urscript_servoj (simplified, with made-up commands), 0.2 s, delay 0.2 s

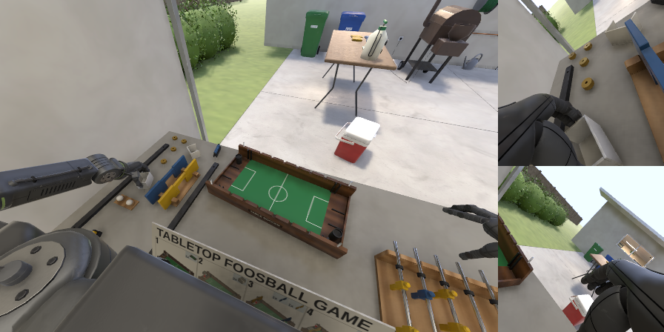R joints 90 108 -102 129 -103 20 -174, 429 -366 197, 38 14 -91, 86 31 41, 81, tips 13 -10 103, 18 89 104, 3 89 105, -11 90 102, -24 88 86. L joints 82 104 -115 100 53 -26 49, 356 590 32, 0 -1 -100, -89 -46 0, 55, tips 13 -5 104, 20 -73 105, 5 -73 105, -8 -33 55, -18 -33 49. Torso joints 695. Base. Camera 124 29 583, 62 24 -75, 36 -93 0
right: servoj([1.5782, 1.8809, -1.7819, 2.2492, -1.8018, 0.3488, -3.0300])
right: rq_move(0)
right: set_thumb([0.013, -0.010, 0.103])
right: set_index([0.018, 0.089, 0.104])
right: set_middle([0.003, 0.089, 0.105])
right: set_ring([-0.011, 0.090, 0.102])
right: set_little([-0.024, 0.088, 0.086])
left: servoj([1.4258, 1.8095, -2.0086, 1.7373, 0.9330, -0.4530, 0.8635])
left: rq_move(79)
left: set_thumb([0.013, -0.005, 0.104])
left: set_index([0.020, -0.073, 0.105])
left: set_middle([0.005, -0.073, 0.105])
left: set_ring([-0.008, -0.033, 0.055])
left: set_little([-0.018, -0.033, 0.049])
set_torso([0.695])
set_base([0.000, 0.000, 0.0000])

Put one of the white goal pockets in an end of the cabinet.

right: servoj([1.5771, 1.8815, -1.7814, 2.2491, -1.8000, 0.3480, -3.0319])
left: servoj([1.4157, 1.8701, -1.8806, 1.7984, 1.0501, -0.5554, 0.7339])
left: rq_move(132)
left: set_thumb([0.014, -0.024, 0.103])
left: set_index([0.019, -0.066, 0.105])
left: set_middle([0.005, -0.064, 0.104])
left: set_ring([-0.008, -0.033, 0.052])
left: set_little([-0.017, -0.033, 0.047])
set_base([0.000, 0.000, 0.0001])
